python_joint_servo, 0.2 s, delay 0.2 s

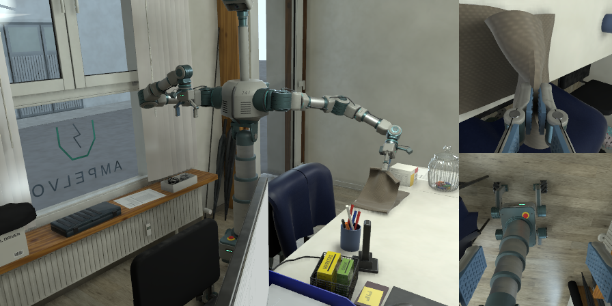R joints 94 36 -61 119 -72 115 -93, 361 -130 1174, 0 0 -100, 0 -100 0, 96. L joints 100 142 -119 61 146 -69 -19, -51 751 890, 71 -4 -70, 69 -12 71, 4. Torso joints 394. Base. Camera 1949 1033 1539, -83 -48 -27, -49 87 -4
right.servo_j([1.634, 0.630, -1.060, 2.074, -1.263, 2.014, -1.619])
right.gripper.move(0.096)
left.servo_j([1.738, 2.478, -2.076, 1.063, 2.543, -1.204, -0.329])
left.gripper.move(0.004)
torso.move(0.394)
base.move(0.000, 0.000, 0.000)

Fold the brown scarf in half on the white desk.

left.servo_j([1.811, 2.501, -2.102, 0.943, 2.509, -1.215, -0.415])
left.gripper.move(0.000)
